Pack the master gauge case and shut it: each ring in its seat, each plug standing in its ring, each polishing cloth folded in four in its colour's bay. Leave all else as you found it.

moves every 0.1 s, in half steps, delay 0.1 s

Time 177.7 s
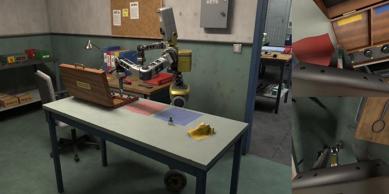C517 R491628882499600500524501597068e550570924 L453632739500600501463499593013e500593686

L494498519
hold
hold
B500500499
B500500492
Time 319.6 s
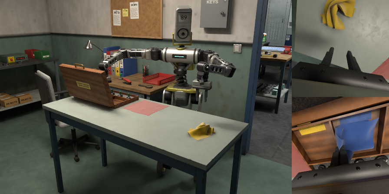C517 R418648762505600496422506562003e453577823 L590628638501600500412501547040e643588684

R480508511494500492500
R480510511494500492500
R480510514495500493500
R480510517
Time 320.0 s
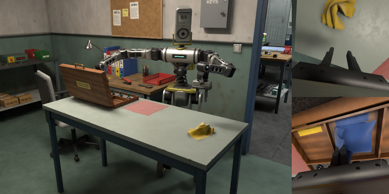C517 R414650765511599492422514562003e453577822 L590628638501600500412501547040e643588684

R479510519497500497500
R480512517
R481514516
R484518513502500501500
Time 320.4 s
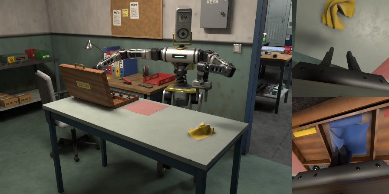C517 R409653768513599491423516561003e453578821 L590628638501600500412501547040e643588684

R487522512503500505500
R493526508508500509500
R500528500509500511500
R504524495508500512500
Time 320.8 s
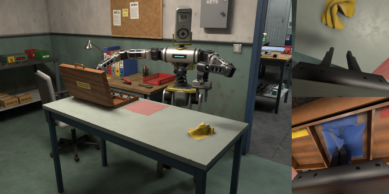C517 R407659770507600496422508562003e452579819 L590628638501600500412501547040e643588684

R505520494506500511500
R504514495506500508500
R504510495506500505500
R503506497
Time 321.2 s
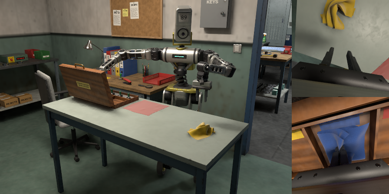C517 R408662769500600500422500562003e452579819 L590628638501600500412501547040e643588684

hold
hold
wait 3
R499502502
R499504502
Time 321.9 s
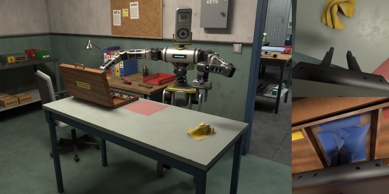C517 R408662769500600501422500562003e452580818 L590628638501600500412501547040e643588684

hold
R499502502500500500514
R497500503500500500508
R495500503500500500508
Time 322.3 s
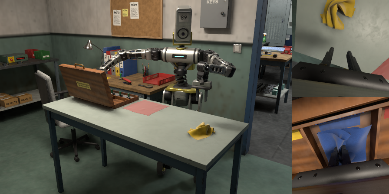C517 R408663769500600501422500562011e452580818 L590628638501600500412501547040e643588684

R493498505
R492498506500500500508
R492498506
R493500505500500500508
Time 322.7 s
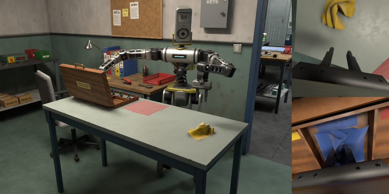C517 R406662770500600501422500562027e452580818 L590628638501600500412501547040e643588684

R493500505
R493500505500500500508
R493500505
R493500505500500500508
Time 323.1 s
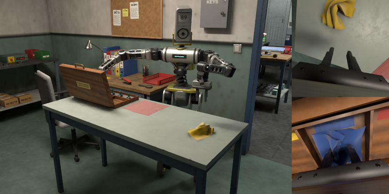C517 R405662771500600501422500562043e452580818 L590628638501600500412501547040e643588684

R493500505
R492500506500500500508
R492500506
R493500505500498500508
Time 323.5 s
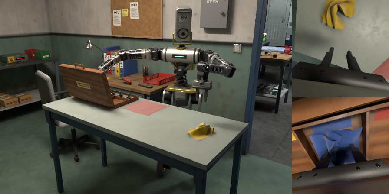C517 R403662773500600501422500562059e452580818 L590628638501600500412501547040e643588684

R493500505
R496500505
hold
hold
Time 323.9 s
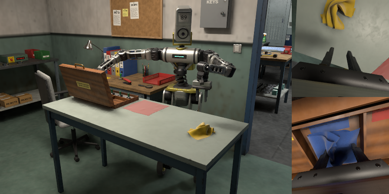C517 R402662773500600501421500561067e452580817 L590628638501600500412501547040e643588684

hold
R497486500
R497468500500502500500
R498454499499502502500
R500446497
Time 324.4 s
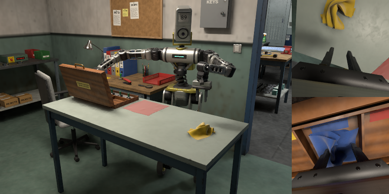C517 R402658773500600501422500562067e453579820 L590628638501600500412501547040e643588684

R505438494
R511434494
R515434489
R516438485
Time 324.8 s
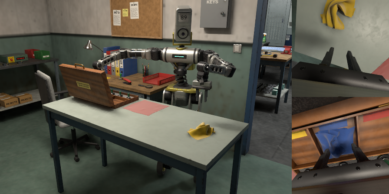C517 R404644772499600500422499562067e454577823 L590628638501600500412501547040e643588684

R517444483
R517452486
R513464490
R509476492
